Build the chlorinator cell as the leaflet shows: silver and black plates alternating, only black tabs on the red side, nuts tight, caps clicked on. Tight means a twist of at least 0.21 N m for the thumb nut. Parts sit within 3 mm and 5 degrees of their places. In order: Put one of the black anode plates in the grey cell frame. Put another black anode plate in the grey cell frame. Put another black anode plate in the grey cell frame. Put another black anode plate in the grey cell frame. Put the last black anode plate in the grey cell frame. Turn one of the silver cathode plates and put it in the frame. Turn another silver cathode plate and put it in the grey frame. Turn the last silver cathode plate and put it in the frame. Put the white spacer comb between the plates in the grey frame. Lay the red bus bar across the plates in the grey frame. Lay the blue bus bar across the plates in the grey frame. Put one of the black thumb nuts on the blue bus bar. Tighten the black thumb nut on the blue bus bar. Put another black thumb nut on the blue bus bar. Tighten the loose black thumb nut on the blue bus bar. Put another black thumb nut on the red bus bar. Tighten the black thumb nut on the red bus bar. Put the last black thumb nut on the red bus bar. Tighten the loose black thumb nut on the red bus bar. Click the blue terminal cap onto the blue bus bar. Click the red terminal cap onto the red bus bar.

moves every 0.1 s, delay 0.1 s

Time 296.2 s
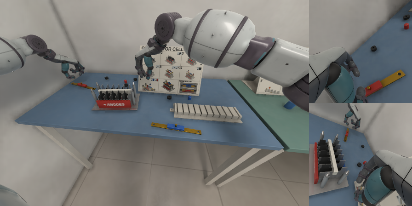C540 R487558381499600501422498563020t522538653i530578654m505578655e596523295 L360581420500600499463500407017t524468633i526416635m509446593e337527285

R511502503499492499500 L501517500
L501508500
L500503499
R500500499500500500500
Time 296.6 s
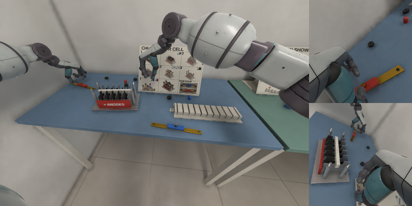C540 R492559382500600500415500553020t522538653i530578654m505578655e596526295 L360588420500600500463500407017t524468633i526416635m509446593e336528285

hold
hold
hold
hold
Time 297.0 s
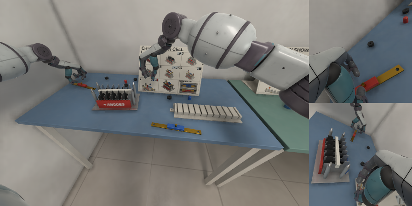C540 R492559382500600500415500553020t522538653i530578654m505578655e596526295 L360588420500600500463500407017t524468633i526416635m509446593e336528285

R499500500
hold
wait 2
L500506500
L499511500
